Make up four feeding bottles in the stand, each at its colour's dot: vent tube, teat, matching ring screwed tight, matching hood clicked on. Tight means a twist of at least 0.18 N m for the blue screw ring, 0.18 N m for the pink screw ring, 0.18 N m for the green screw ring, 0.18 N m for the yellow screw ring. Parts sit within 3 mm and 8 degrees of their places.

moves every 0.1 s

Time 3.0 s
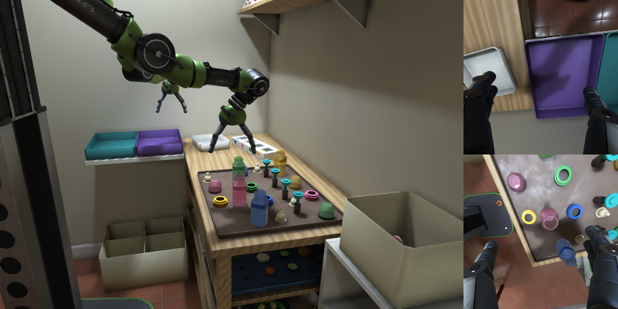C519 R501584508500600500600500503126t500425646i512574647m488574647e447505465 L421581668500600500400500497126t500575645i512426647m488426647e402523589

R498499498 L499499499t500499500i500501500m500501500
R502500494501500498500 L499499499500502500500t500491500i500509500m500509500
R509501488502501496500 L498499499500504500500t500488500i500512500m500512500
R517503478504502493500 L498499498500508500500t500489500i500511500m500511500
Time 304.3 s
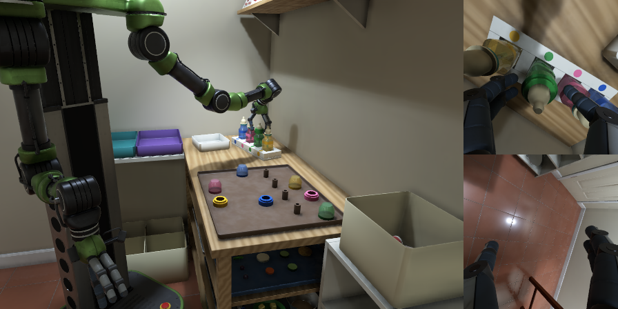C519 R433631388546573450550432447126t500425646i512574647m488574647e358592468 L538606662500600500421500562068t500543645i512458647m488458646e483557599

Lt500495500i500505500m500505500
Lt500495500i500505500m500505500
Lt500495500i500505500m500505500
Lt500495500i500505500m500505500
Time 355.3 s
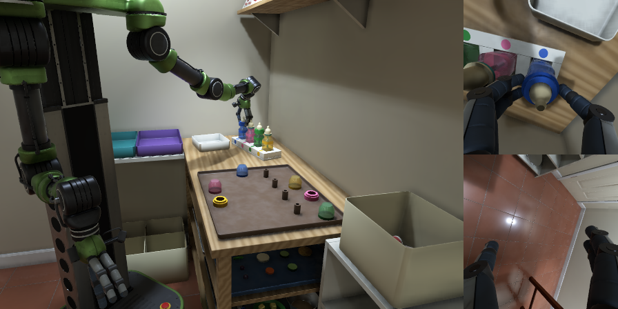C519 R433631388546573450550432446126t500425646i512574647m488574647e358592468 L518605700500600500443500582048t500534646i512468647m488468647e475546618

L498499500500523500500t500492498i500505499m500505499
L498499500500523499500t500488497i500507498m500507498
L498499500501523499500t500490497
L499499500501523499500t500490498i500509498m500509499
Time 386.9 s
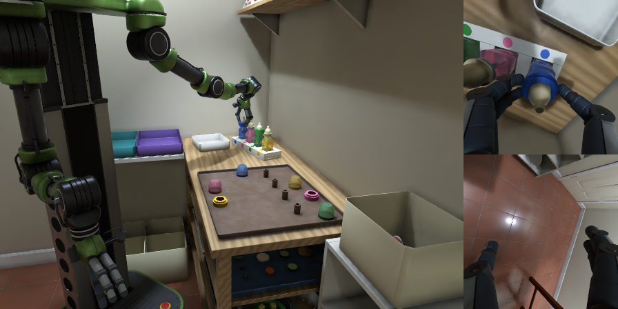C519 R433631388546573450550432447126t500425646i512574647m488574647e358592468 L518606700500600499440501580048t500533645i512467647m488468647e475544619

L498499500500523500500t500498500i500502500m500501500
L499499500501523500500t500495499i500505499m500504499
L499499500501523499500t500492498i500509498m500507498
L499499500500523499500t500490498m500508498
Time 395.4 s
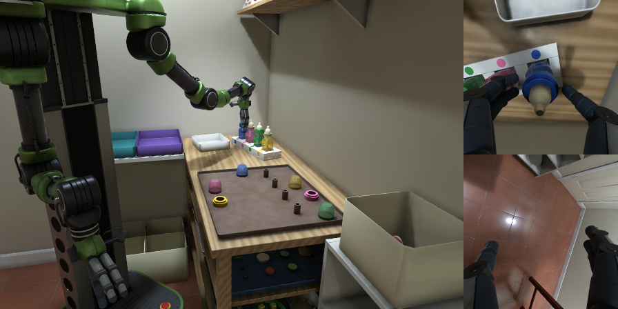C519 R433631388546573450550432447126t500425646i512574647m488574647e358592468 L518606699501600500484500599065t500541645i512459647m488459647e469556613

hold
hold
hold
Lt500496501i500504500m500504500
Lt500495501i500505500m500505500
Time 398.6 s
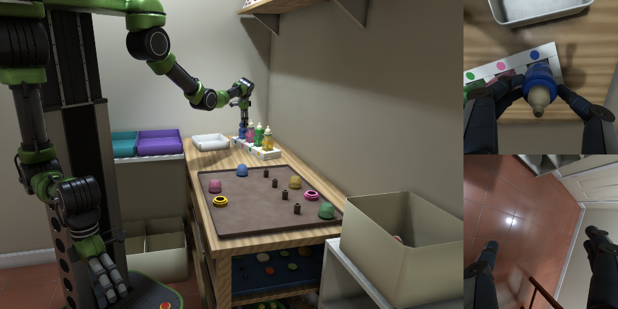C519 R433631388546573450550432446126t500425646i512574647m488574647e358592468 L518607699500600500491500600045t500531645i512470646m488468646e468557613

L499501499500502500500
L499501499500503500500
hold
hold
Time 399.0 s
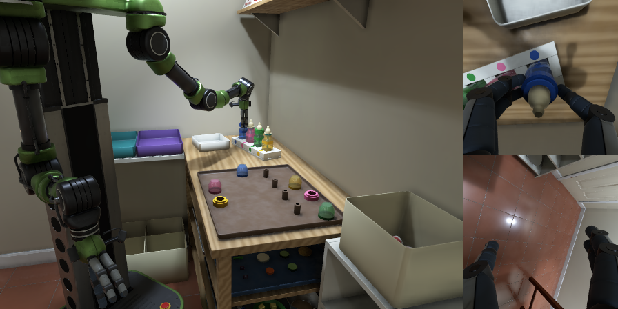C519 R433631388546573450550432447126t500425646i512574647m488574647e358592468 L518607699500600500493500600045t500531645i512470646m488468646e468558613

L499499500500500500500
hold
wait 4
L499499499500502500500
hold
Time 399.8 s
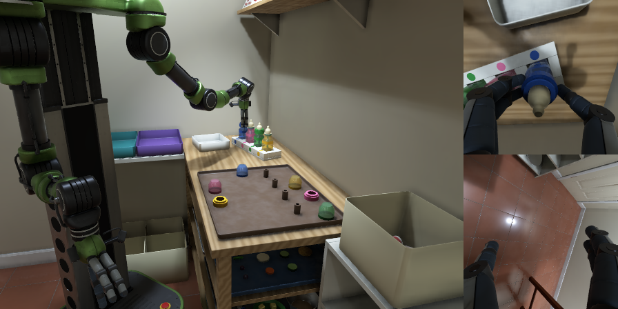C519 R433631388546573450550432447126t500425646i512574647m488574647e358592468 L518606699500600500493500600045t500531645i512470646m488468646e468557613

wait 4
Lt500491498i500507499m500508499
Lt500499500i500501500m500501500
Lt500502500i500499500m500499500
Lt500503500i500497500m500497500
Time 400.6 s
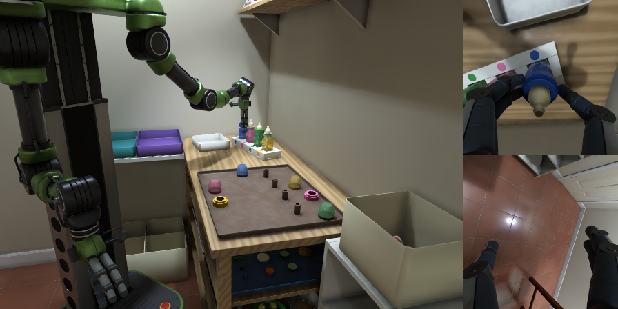C519 R433631388546573450550432447126t500425646i512574647m488574647e358592468 L518606699500600499494501600049t500533645i512468646m488467646e468558613

Lt500503500i500496500m500496500
Lt500508500i500491500m500492500
Lt500509500i500491500m500492500
hold
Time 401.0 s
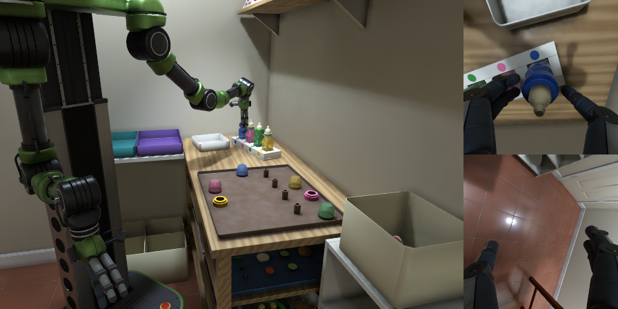C519 R433631388546573450550432447126t500425646i512574647m488574647e358592468 L518607699500600500494500600064t500541645i512460646m488460646e468558613

hold
hold
L499494500
L499484500
L499469500
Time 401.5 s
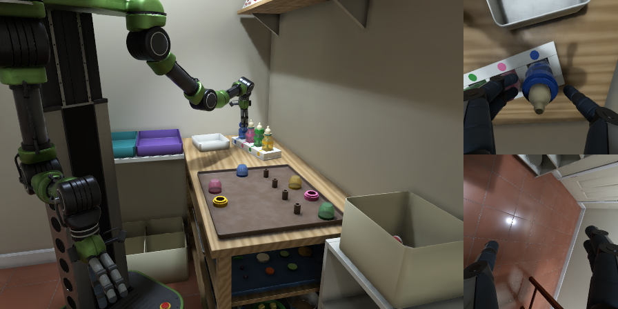C519 R433631388546573450550432447126t500425646i512574647m488574647e358592468 L518606699500600500494500600068t500543645i512458646m488458646e468558613

L498455499
L501452491
L506460475
L512475457500501500500
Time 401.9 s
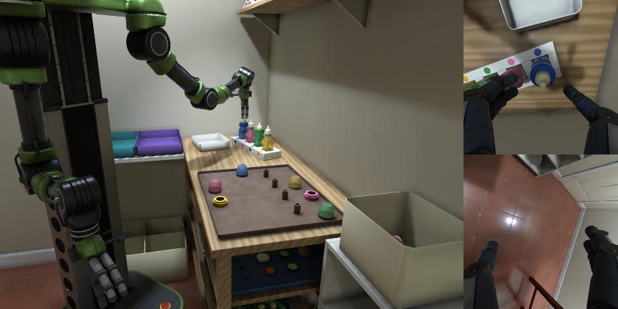C519 R433631388546573450550432447126t500425646i512574647m488574647e358592468 L519592698500600500494500600068t500543645i512458646m488458646e469557613

L516488444
L518496437500502500500
L518499435500502500500
L517501435499503500500
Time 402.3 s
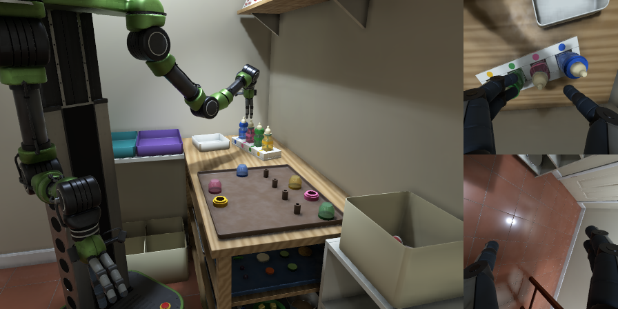C519 R433631388546573450550432446126t500425646i512574647m488574647e358592468 L525588677501600501496499600068t500543645i512458646m488458646e470565602

L517501435499503500500
L517501435499503500500
L518500435499504500500
L518500435499504500500
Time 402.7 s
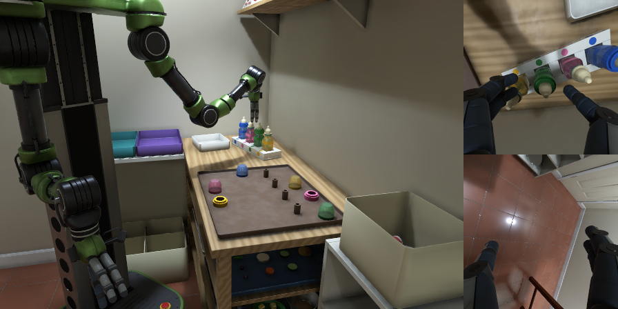C519 R433631388546573450550432447126t500425646i512574647m488574647e358592468 L531589656501600501500499600068t500543645i512458646m488458646e470572590

L518501435499504500500
L517501436500505501500
L516501437500505500500
L515502437500505500500
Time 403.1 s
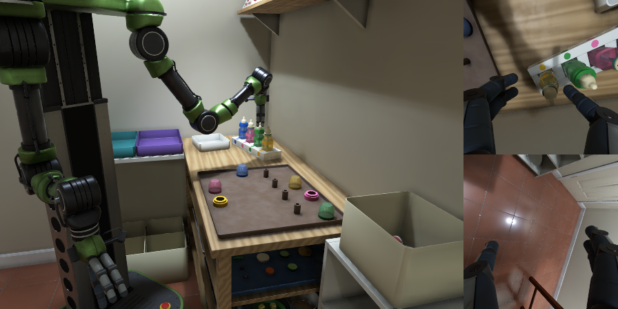C519 R433631388546573450550432447126t500425646i512574647m488574647e358592468 L537589634500600501505499600068t500543645i512458646m488458646e470576580

L516504437499506500500
L518506437499506500500
L519507438499506500500
L519509438500506500500
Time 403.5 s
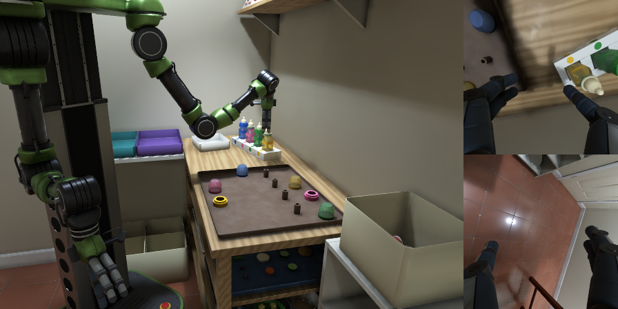C519 R433631388546573450550432447126t500425646i512574647m488574647e358592468 L543591613501600500512500599068t500543645i512458646m488458646e470579571

L519511439500507500500
L518512439500507500500
L518511440499507500500
L519512440499506500500
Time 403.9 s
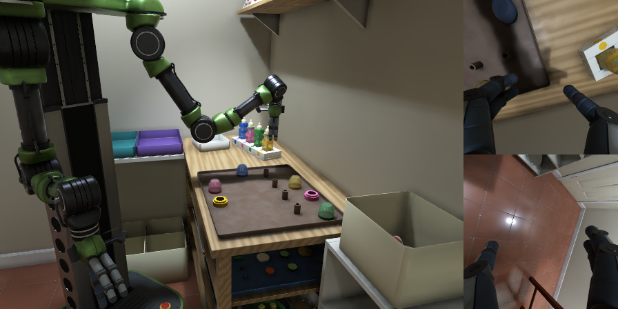C519 R433631388546573450550432447126t500425646i512574647m488574647e358592468 L549595593500600501520499598068t500543645i512458646m488458646e471580562

L520514440499506500500
L521516440500506500500
L522516439500506500500
L521516439500506499500
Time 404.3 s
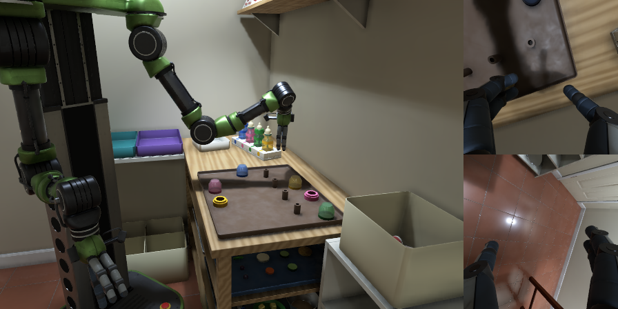C519 R433631388546573450550432447126t500425646i512574647m488574647e358592468 L557600573500600501526499596068t500543645i512458646m488458646e473579555

L521517439499506499500
L520516439499505499500
L520515439499505500500
L520514438500505500500
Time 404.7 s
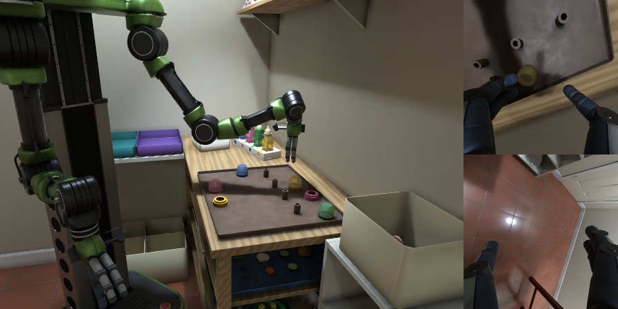C519 R433631388546573450550432446126t500425646i512574647m488574647e358592468 L564606552500600500532500595068t500543645i512458646m488458646e476576547

L521515439500504500500
L521516439500504499500
L521517440499504499500
L518520447
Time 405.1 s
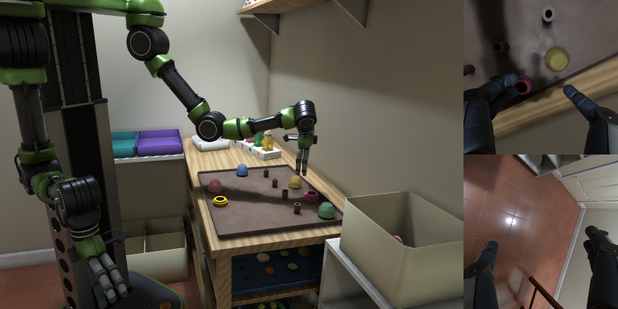C519 R433631388546573450550432446126t500425646i512574647m488574647e358592468 L571612532500600501537499593068t500543645i512458646m488458646e482570538

L515525458
L510528472500501499500
L504527485
L500521495
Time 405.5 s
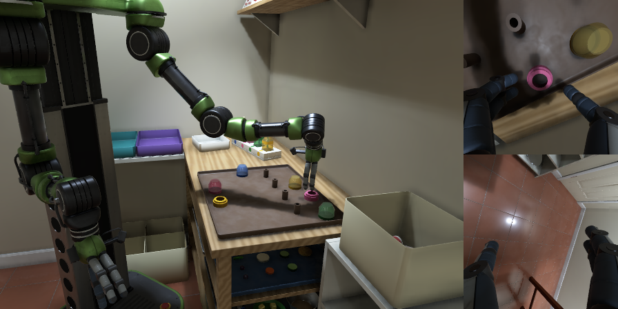C519 R433631388546573450550432446126t500425646i512574647m488574647e358592468 L575621520500600501538499592068t500543645i512458646m488458646e487565532

L499512499
hold
hold
hold
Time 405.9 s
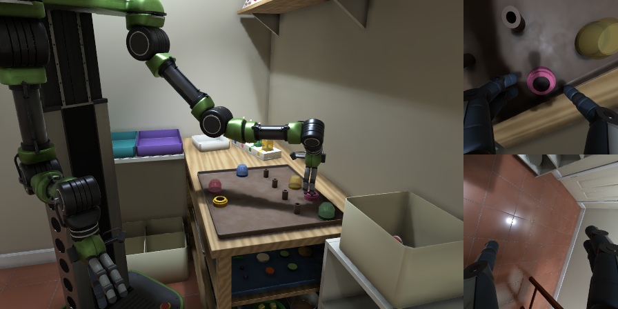C519 R433631388546573450550432446126t500425646i512574647m488574647e358592468 L575624520501600501539499592068t500543645i512458646m488458646e487565532

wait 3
L499499501
hold
hold
L500501502
L501505502
L502509502
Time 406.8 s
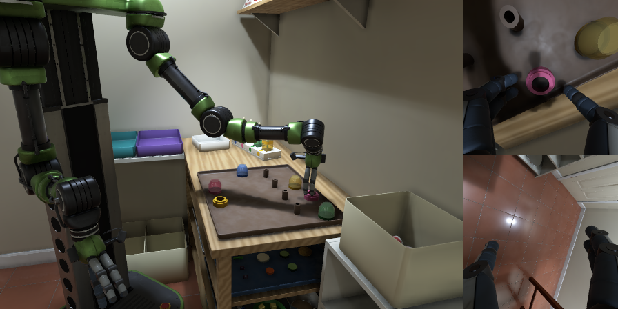C519 R433631388546573450550432446126t500425646i512574647m488574647e358592468 L575625520501600501539499592068t500543645i512458646m488458646e487565532

L502513501499500501500
L501514501
L500513501
L499511501
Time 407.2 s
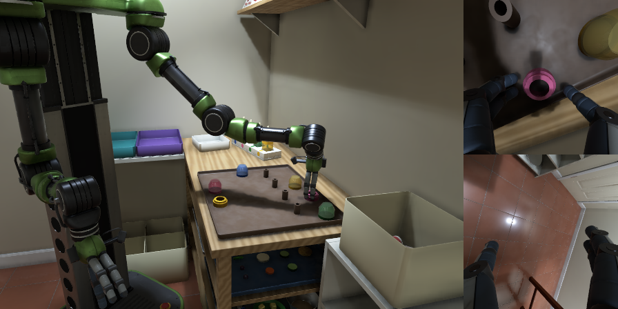C519 R433631388546573450550432446126t500425646i512574647m488574647e358592468 L576630521500600500539500592068t500543645i512458646m488458646e488563532

L499508500
hold
L499502500
hold
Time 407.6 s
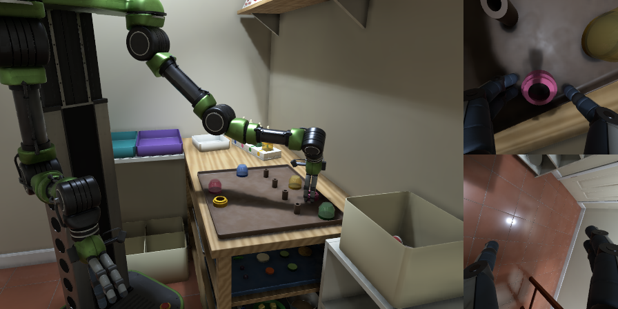C519 R433631388546573450550432446126t500425646i512574647m488574647e358592468 L576632521500600500539500592068t500543645i512458646m488458646e489563532

hold
hold
Lt500495500i500504500m500504500
Li500505500m500505500
Lt500495500m500505500
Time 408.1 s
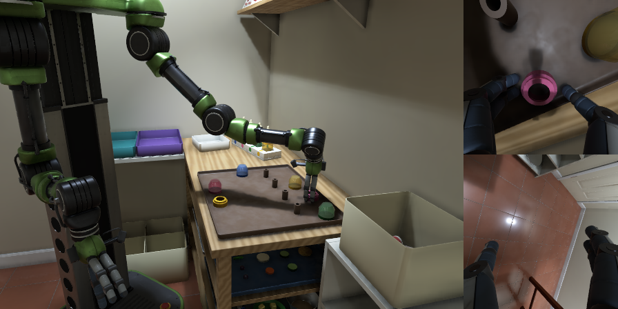C519 R433631388546573450550432446126t500425646i512574647m488574647e358592468 L576632521500600500539500592061t500540645i512461646m488461646e489563532

Lt500495500i500505500m500505500
Lt500495500i500505500m500505500
Li500505500m500505500
Lt500496500i500505500m500505500
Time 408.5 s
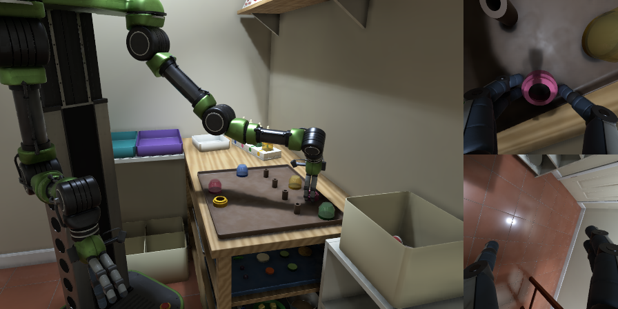C519 R433631388546573450550432446126t500425646i512574647m488574647e358592468 L576632521500600500539500592051t500535645i512466646m488466646e489563532

Lt500496500i500505500m500505500
Lt500496500i500505500m500505500
Lt500501500i500505500m500499500
Lt500498500i500501500m500502500
Lt500493499i500504499m500505499
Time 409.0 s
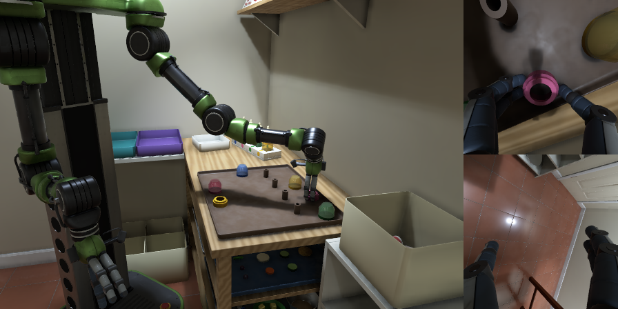C519 R433631388546573450550432446126t500425646i512574647m488574647e358592468 L576632521500600500539500592047t500534645i512470647m488468647e489563532

Lt500487497i500507498m500509498
Lt500487497i500508498m500509498
Li500509498m500510498
Lm500511498
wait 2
L499489500
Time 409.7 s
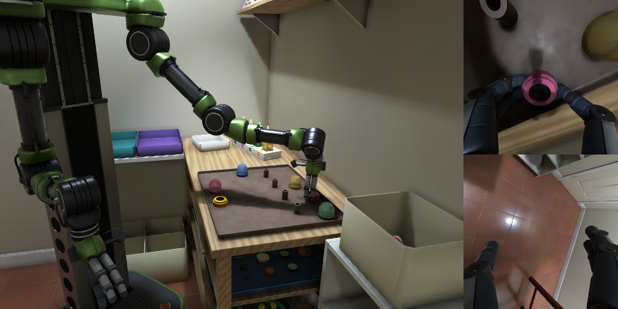C519 R433631388546573450550432446126t500425646i512574647m488574647e358592468 L576632521500600500539500592045t500532645i512470646m488468647e489563532

L500478500
L500463500
L498453503
L492450514500498500500
